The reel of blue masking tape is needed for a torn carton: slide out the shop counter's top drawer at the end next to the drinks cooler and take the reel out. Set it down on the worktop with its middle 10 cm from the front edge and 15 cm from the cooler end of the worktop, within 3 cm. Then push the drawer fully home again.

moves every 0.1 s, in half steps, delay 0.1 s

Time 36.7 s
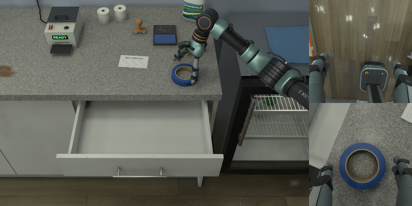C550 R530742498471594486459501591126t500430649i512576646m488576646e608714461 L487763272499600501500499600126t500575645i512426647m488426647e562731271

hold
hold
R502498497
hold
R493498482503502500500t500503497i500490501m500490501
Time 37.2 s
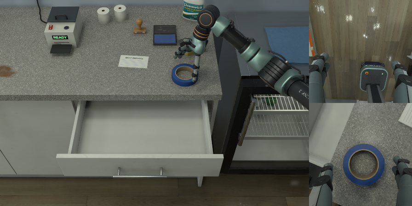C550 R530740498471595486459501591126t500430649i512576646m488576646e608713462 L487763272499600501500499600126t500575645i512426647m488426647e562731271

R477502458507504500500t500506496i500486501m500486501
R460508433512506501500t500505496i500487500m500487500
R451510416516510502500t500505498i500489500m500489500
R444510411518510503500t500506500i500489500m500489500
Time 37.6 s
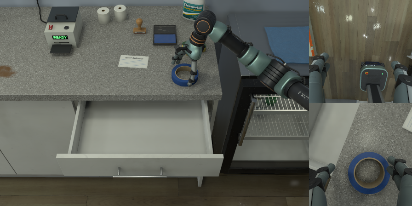C550 R523741488470595493463495593107t500437646i512561647m488561647e607719459 L487763272499600501500499600126t500575645i512426647m488426647e562731271

R441510408516510502500t500506500i500488500m500488500
R439510407516510502500t500507500i500489500m500489500
R441510408518510503500t500507500i500488500m500489500
R442512407519512502500t500508500i500488500m500488500
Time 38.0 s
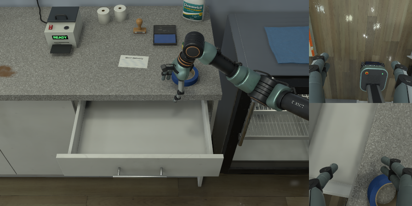C550 R511744471469595506469484594088t500444646i512549647m488549647e597728451 L487763272499600501500499600126t500575645i512426647m488426647e562731271

R444512408517512500500t500508500i500488500m500488500
R445510409517510500500t500509500i500488500m500488500
R449510407519510502500t500509500i500489500m500489500
R451512406519512502500t500509500i500495500m500495500
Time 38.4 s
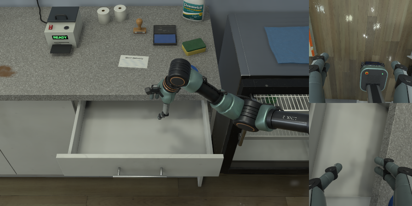C550 R496747449469592523479470593062t500455646i512533647m488534647e579739423 L487763272499600501500499600126t500575645i512426647m488426647e563731271

R452512407520512503500t500510500i500496500m500496500
R452512404520512503500t500512500
R456512402520512503500t500503499i500495499m500495499
R457512400520512503500t500513496i500488497m500488497
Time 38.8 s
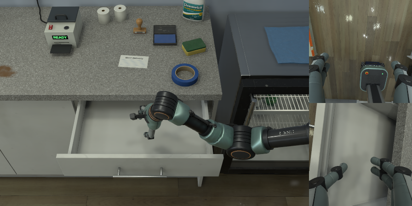C550 R485750429471588538487457589044t500467646i512528647m488529647e570740398 L487763272499600501500499600126t500575645i512426647m488426647e563731271

R457514400520512503500t500505499i500497499m500497499
R462520404522512501500t500513498i500494499m500494499
R467532408526510502500t500497502i500507502m500506502
R477550418529504504500
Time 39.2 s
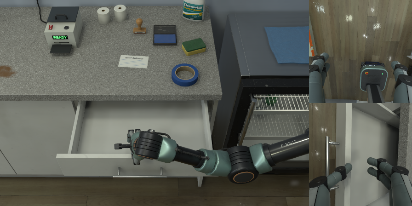C550 R477753410474581553495445583029t500475644i512522645m488522645e567735381 L487763272499600501500499600126t500575645i512426647m488426647e563731271

R491570426533498502500t500494501i500506501m500506501
R506584442534494501500
R515590456534490501500
R520584477533488500500
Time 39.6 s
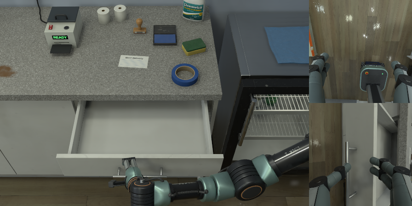C550 R474768394474565571495426567039t500471645i512527647m488527647e568733367 L487763271499600501500499600126t500575645i512426647m488426647e563731271

R521572498534486498500
R516548525531488498500
R510522550528490499500
R505504574523492500500
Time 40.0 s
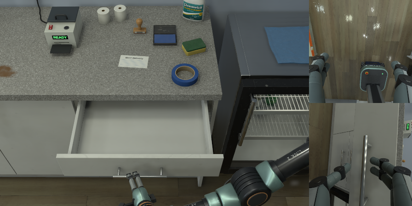C550 R477783393467546582489412546040t500471645i512528647m488528647e572737365 L487763271499600501500499600126t500575645i512426647m488426647e563731271

R506500592516494499500
R506498599
R507502618
R505504621m500507503 L504496505
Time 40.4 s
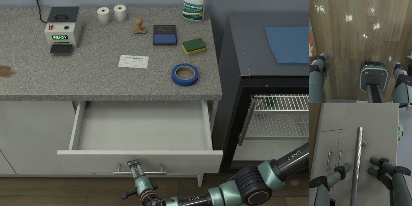C550 R477783409464536586487407533037t500471645i512528647m488522644e577747372 L487763271499600501500499600126t500575645i512426647m488426647e563731271

R506500619m500508503 L502496507
R504498615m500507503 L502498501
R503496612m500507502
R503494610m500508502
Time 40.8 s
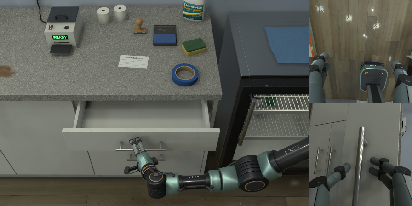C550 R477784434464536586487407534038t500471645i512528647m488525646e579751385 L487763272499600501500499600126t500575645i512426647m488426647e562731271

R504492615
R504492615m500508502 L503498502
R503492610m500509502
R502494591m500510502
